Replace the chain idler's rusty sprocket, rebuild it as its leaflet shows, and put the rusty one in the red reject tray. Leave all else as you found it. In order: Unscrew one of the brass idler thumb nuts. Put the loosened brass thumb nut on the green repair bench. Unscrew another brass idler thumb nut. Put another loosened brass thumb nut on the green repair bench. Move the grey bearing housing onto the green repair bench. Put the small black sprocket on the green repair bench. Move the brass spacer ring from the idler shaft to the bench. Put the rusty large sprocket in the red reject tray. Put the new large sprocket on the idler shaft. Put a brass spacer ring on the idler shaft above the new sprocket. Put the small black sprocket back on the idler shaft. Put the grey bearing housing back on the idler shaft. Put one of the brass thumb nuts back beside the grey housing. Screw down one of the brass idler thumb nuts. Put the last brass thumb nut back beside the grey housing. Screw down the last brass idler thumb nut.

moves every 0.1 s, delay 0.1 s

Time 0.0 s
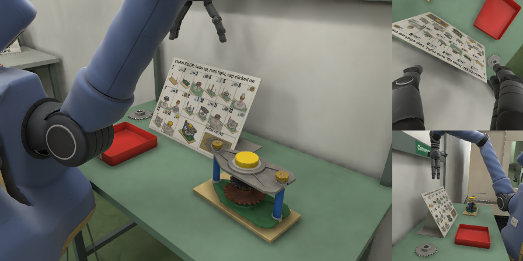C526 R502548541500600501406500533152t500408677i515590678m485590678e505471429

R498499499
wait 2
Re505500501
hold
Re507498500
Re508497500
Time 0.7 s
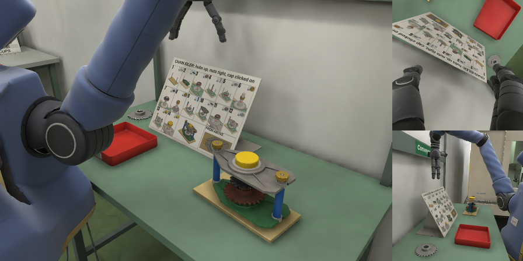C526 R502548541500600501406500533152t500408677i515590678m485590678e505471429

R499499500e510495500
Re511496500
Re511496500
Re511495500
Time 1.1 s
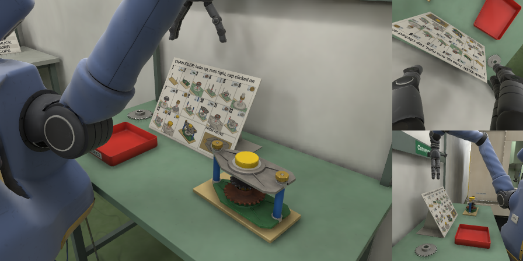C526 R502548541500600501406500533152t500408677i515590678m485590678e508468429

Re512494500
Re513493500
Re513493500
Re514492500
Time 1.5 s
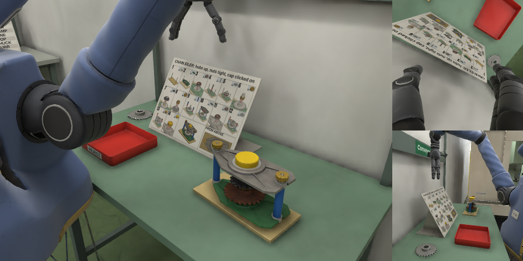C526 R502548541500600501406500533152t500408677i515590678m485590678e512465429

Re514492501
Re514492501
Re514492501
Re513491501
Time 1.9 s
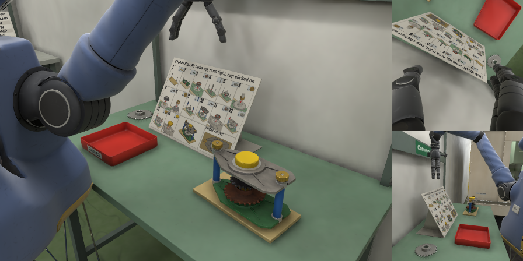C526 R502548541500600501406500533152t500408677i515590678m485590678e517460429

Re513491501
Re513491502
Re513491502
Re512491502
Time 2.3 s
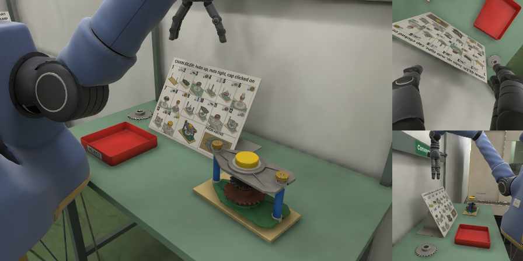C526 R502548541500600501406500533152t500408677i515590678m485590678e521455430

Re512491502
Re512491502
Re511490503
Re511490503
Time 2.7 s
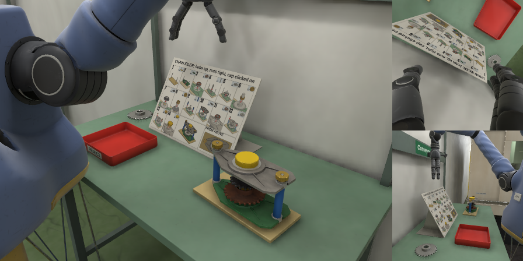C526 R502548541500600501406500533152t500408677i515590678m485590678e526450432

Re511490503
Re511491503
Re511491503
Re510490504
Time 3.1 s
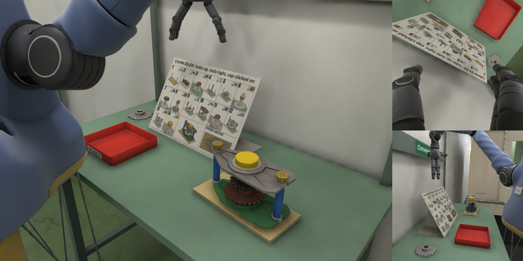C526 R502548541500600501406500533152t500408677i515590678m485590678e529445434

Re510490504
Re510491504
Re510491504
Re510491504
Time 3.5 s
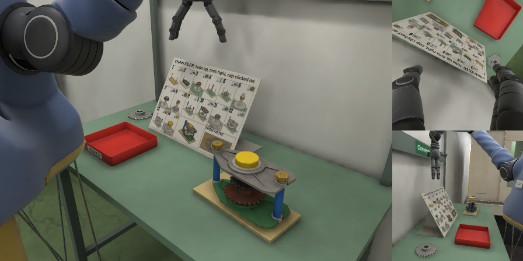C526 R502548541500600501406500533152t500408677i515590678m485590678e532439436

Re509490504
Re509490504
R498498499e509491504
Re508493503
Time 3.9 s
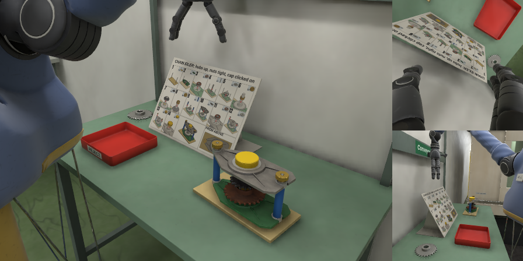C526 R502548541500600500406500533152t500408677i515590678m485590678e535434438

Re506495503
Re506496502
Re505497502
R499497500e505497501
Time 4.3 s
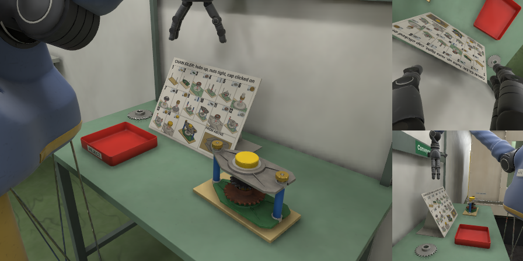C526 R502548541500600501406500533152t500408677i515590678m485590678e537430440

Re504498501
R498497499
Re503500500
hold
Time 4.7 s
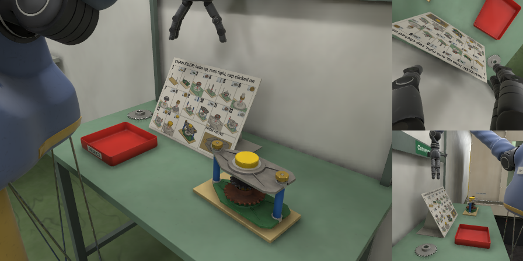C526 R502548541500600501406500533152t500408677i515590678m485590678e538428441

hold
hold
hold
B499500500
B494503504
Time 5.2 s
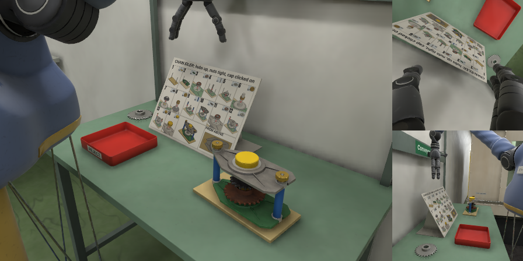C526 R502548541500600501406500533152t500408677i515590678m485590678e538428441

B483508512
B471514520
B461519527
B452522532
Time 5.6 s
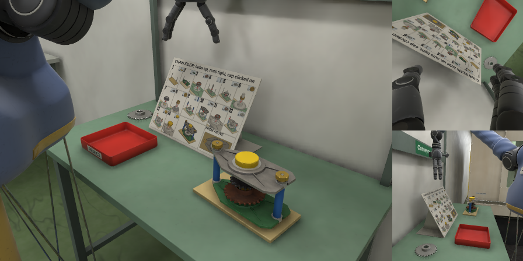C526 R493548540499600501405499530152t500408677i515590678m485590678e532428441

B446525536
B444526538
B445525538
B447524536
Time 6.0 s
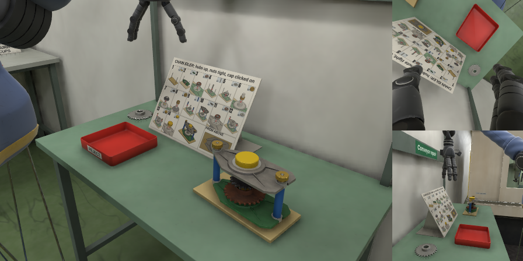C526 R463547534500600501402500520152t500408677i515590678m485590678e513428440

B453522532
B462518526
B473513518
B485508510
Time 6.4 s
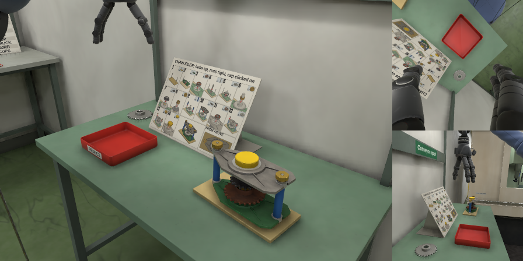C526 R438547527500600501401500510152t500408677i515590678m485590678e497428439

hold
hold
hold
R497497497
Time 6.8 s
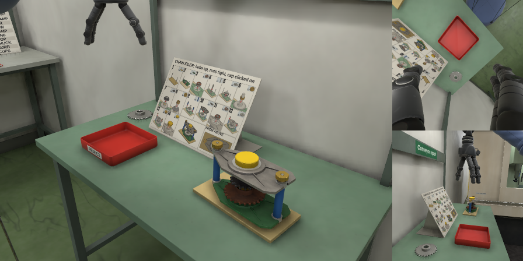C526 R434548526500600501400500509152t500408677i515590678m485590678e493428438

hold
hold
hold
hold
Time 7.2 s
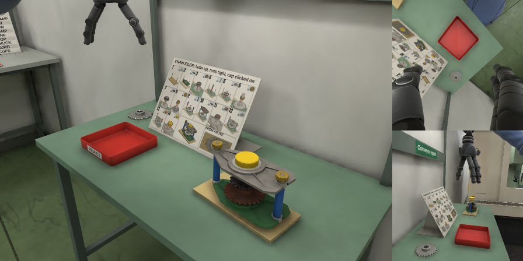C526 R433547525500600501400500509152t500408677i515590678m485590678e493428438

R506502493500506500500t500504500i500496500m500496500
R514505484500513500500t500512500i500488500m500488500
R524509474500520500500
R531513467500526500500t500510499i500490499m500490499
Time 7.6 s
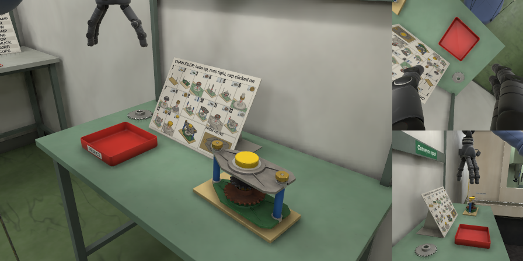C526 R437549523500600501402500518148t500414677i515585679m485585679e497430435

R535516463500530500500t500507499i500490499m500490499
R536516463500531499500t500507500i500489500m500489500
R535516464499531499500t500506500i500488500m500488500e531544461
R533515465499530499500t500507500i500487500m500487500e529549462
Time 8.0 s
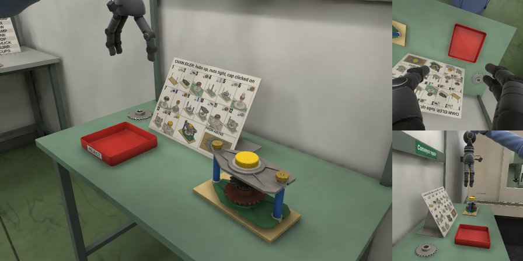C526 R452556508499600502418498557122t500425676i515570678m485570678e510444417

R527513471499525499500t500507500i500488500m500488500
R521509478499519498500t500508500i500488500m500488500
R517507481499515498500t500508500i500488500m500488500
R516506482499514499500t500509500i500488500m500488500e508521479
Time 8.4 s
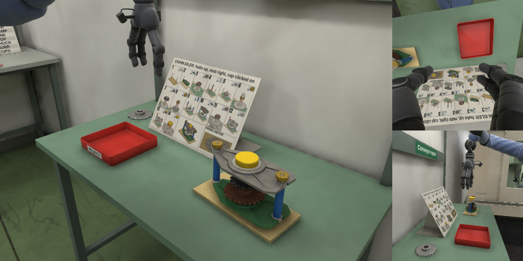C526 R465562496499600501445498584099t500434677i515556678m485556678e521463403

R516506483499514499500t500509500i500488500m500488500e504510477
R516505482499514499500t500510500i500488500m500488500e501506477
R515505482499514499500t500510500i500488500m500488500e500504477
R515505483500514499500t500511500i500495500m500495500e498499476
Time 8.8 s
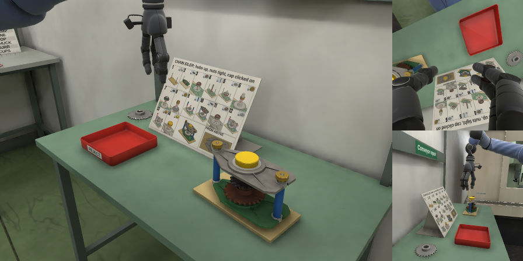C526 R472566488500600501464499593074t500445677i515541678m485541678e523469393

R516506482500515499500t500512500i500495500m500495500e495491473
R519508479500517499500t500512500e489480470
R523509477500519500500t500501500i500498500m500498500e482468468
R526509474500522500500t500501500e479465468
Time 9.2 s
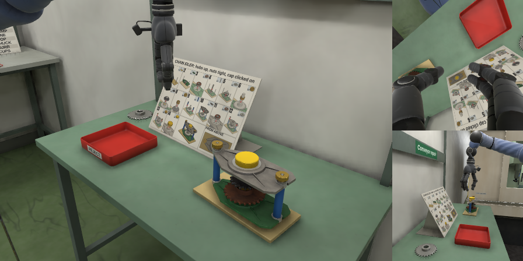C526 R480569480500600500487500599052t500459677i515534678m485534678e520465381

R530510469500526500500t500503500i500498500m500498500e481475465
R533513466500529500500t500516497i500490498m500490498
R536515465500531499500t500501500i500501500m500501500
R537516465500532499500t500501500i500503500m500503500
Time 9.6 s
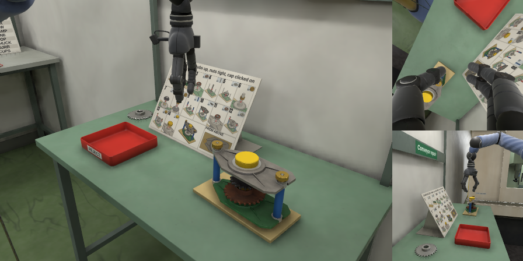C526 R494575467500600500525501597043t500465676i515530678m485530678e513454366

R536515464500531499500i500505501m500505501
R533514465500529499500
R529515470500526499500
R522516476500520499500
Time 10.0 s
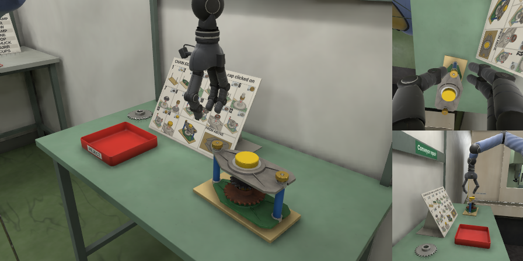C526 R510583452500600499566501575045t500465676i515533678m485533678e507451353

R513518486500512499500e504515491
R506516495e508518496
R501509499
hold
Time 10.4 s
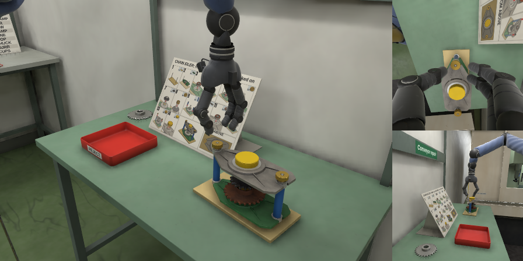C526 R517591445500600500580500560045t500466676i515533678m485533678e507455349

hold
hold
hold
hold
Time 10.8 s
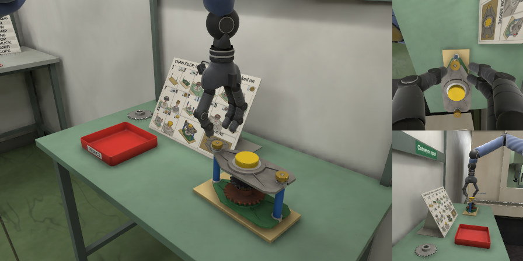C526 R517591445500600499580500560045t500466676i515533678m485533678e507455349

hold
hold
R498497499
R497497499
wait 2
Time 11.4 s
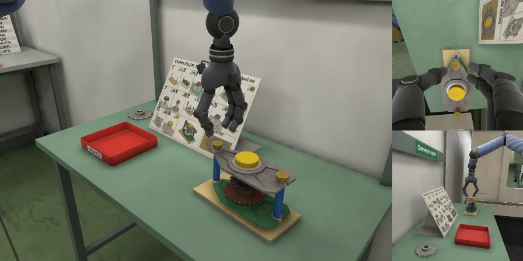C526 R517591445500600499580500560045t500466676i515533678m485533678e507455349

R499500500
R497505498
R495511496
R495516496500501500500
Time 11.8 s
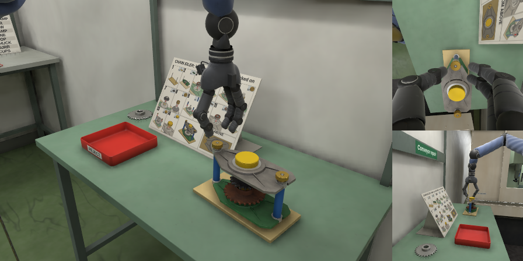C526 R516592445500600499580500560045t500466676i515533678m485533678e508455349

R495518497
R496517498
R498513500
R499507500
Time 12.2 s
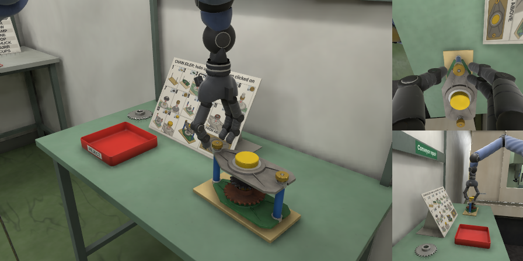C526 R515600444500600499580500560045t500466676i515533678m485533678e510458351

hold
hold
hold
Rt500508500i500492500m500492500
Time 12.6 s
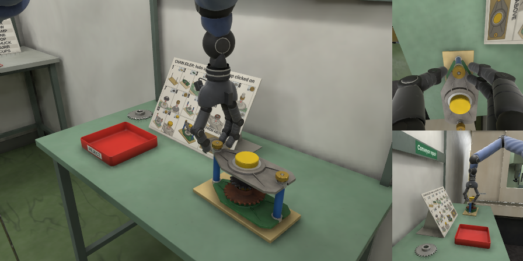C526 R515602444500600499580500560045t500466676i515533678m485533678e510459351

Rt500511500i500488500m500488500
Rt500511500i500488500m500488500
Rt500511500i500488500m500488500
Rt500502499i500498499m500498499
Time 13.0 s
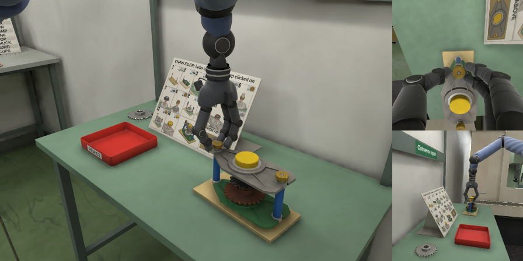C526 R515602444500600499580500560025t500475676i515523678m485523678e510459351

Rt500507497i500494497m500494497
Rt500515493i500489495m500489495
Rt500519492i500485494m500485494
hold
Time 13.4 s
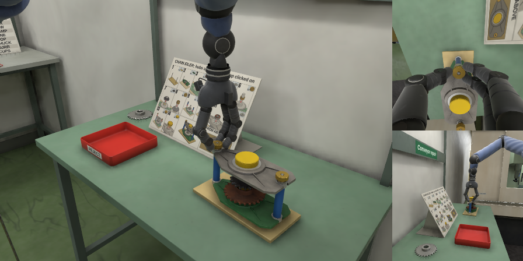C526 R515602444500600499580500560018t500479675i515520677m485520677e510459351

Rt500518493i500486495m500484495
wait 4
R499497499
hold
hold
R499497499500496500500t500522490i500483494m500482493
R499497498500491500500t500523489i500482493m500481492
R500497498500482500500t500524489m500480492
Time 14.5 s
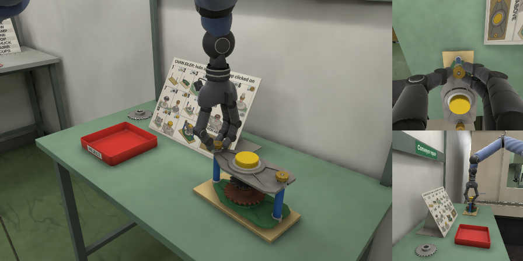C526 R515602444500600499579500561017t500479675i515519677m485520678e510459351

R500497497500471500500i500482493
R500497497500461500500
R501497497500455500500
R501497498500453500500
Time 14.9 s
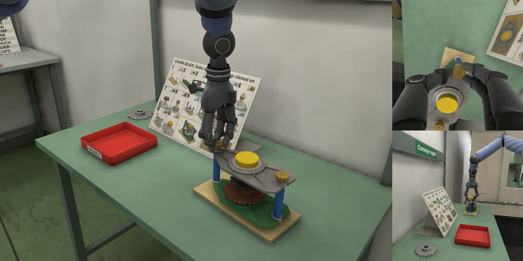C526 R515602444500600500548500588017t500480675i515519677m485520678e510457352

R502497498500452500500
R502497498500452500500
R501497498500452500500e499495503
R501497498500453500500
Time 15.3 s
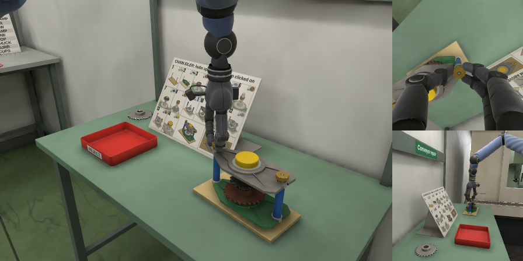C526 R515602444500600500479500598017t500480675i515519677m485520678e508453354

R501497499500452499500
R501497500500452499500
R501497500500452499500
R500497500500452500500
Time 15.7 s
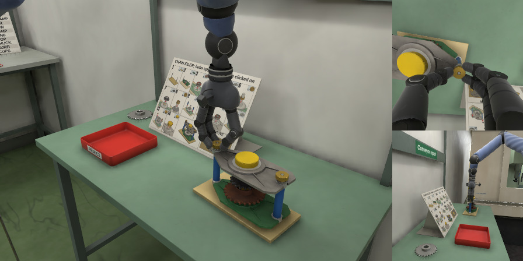C526 R516602444500600501420500560017t500480675i515519677m485520678e508450356

R500497501500452500500
R500497501500452499500
R499496500500453499500e500496506
R499496500500453500500
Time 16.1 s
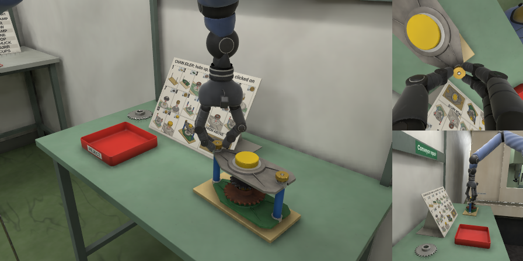C526 R516602444500600500400500492017t500480675i515519677m485520678e507447359

R499496500500453500500
R498496500500452499500
R498496500501452499500
R498496500501453500500
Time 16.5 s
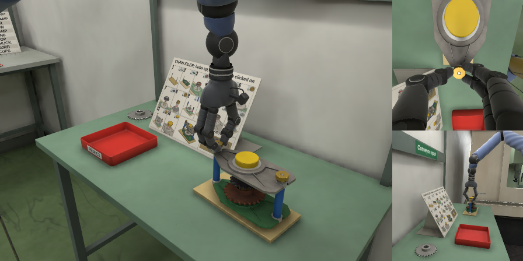C526 R516602445500600500430500428017t500480675i515519677m485520678e506444362

R497497499500453500500
R497497499500453500500
R497497498500452500500
R497497498501452500500
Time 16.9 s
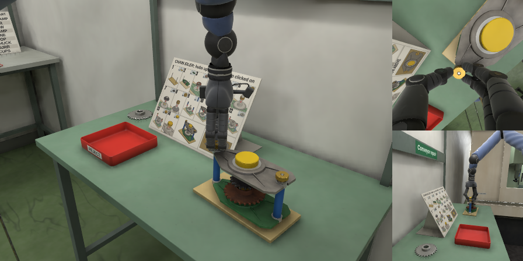C526 R515602445500600500494500400017t500480675i515519677m485520678e505441366

R497497498501452500500
R497497498500452500500
R497497497500453500500
R497497497500453500500
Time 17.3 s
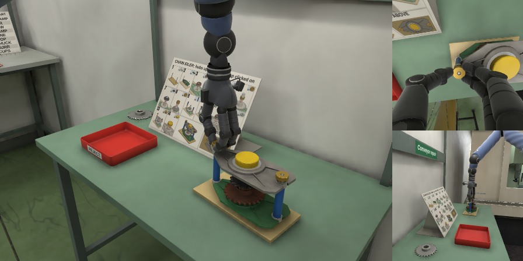C526 R515602445500600500562500422017t500480675i515519677m485520678e504437369

R498497497500453500500
R498497497500457500500m500479491
R499497497500465500500
R499497497500476500500
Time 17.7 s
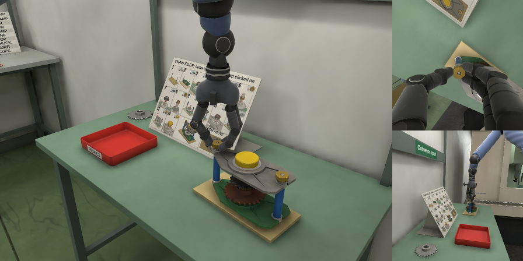C526 R515602444500600499598500479017t500480675i515519677m485520678e502433373

R499497498500489501500
hold
hold
R500497498500503500500t500519492i500486495m500483493
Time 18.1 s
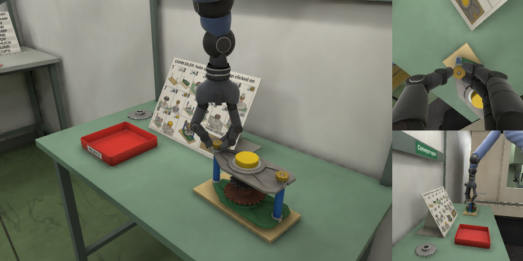C526 R515602444500600499600500501017t500480675i515519677m485520678e501432374

R500497498500508500500t500507497i500494498m500493498
R500497498500519500500t500499500i500501500m500501500
R500497498500530500500t500498500i500502500m500502500
R500497499500539499500t500498500i500503500m500503500
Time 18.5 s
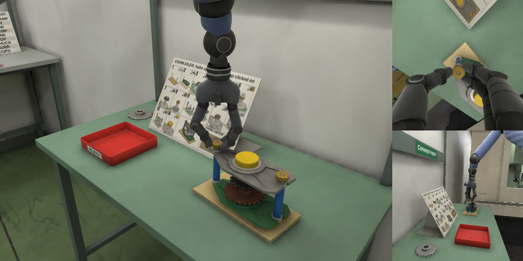C526 R515602444499600500599500488019t500478676i515519678m485520678e502432373

R499498500500546499500t500498500i500504500m500504500
R499498500500548500500t500496500i500505500m500505500e507515490
R500499500500549500500t500496500i500505500
R500499500500548500500
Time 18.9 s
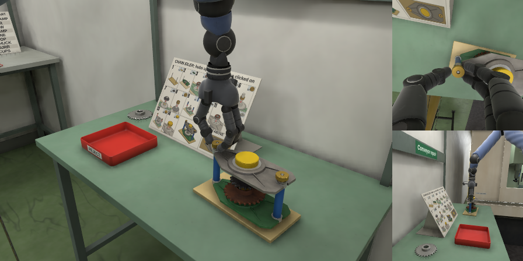C526 R515601444500600500572500430027t500474676i515524678m485524678e503436369

R500499500500548500500t500499500
R500499500500548500500m500501500
R499499499500549500500
R499498499500549500500
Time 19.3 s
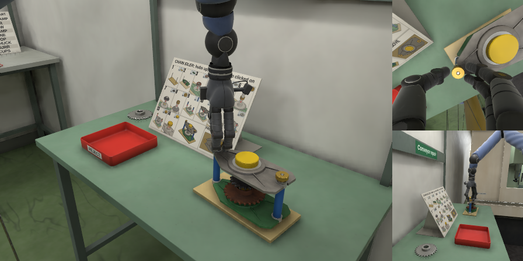C526 R515602444499600500507500400033t500471676i515527678m485526678e505440365

R499498499499548500500
R499498499499548500500
R499499499500548499500
R500499498500548499500
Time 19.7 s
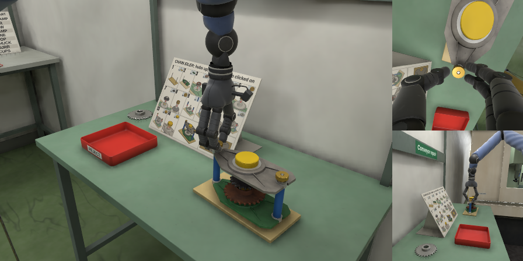C526 R515601444499600500438500422033t500471676i515527678m485527678e506444362

R499498498500548500500
R499498498500548500500
R499499499500548500500
R499499499500548500500
